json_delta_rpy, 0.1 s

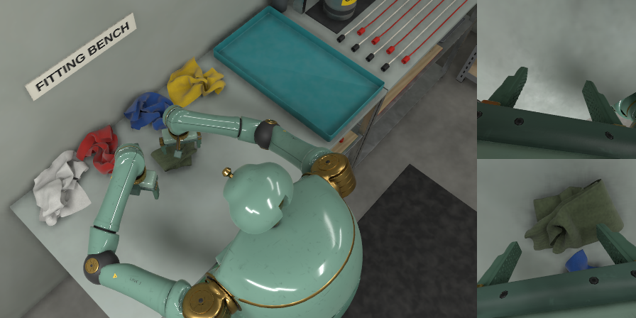R 631 -98 823, 10 -5 -99, 54 84 1, 108. L 543 137 934, 0 0 -100, -82 -58 0, 80. Base. Camera -127 427 2330, 34 -36 -87, -73 -69 1

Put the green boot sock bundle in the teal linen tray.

{"right": {"position": {"x": -1.2, "y": 0.7, "z": -5.6}, "rotation": {"roll": 0.0, "pitch": -0.3, "yaw": 3.0}}}
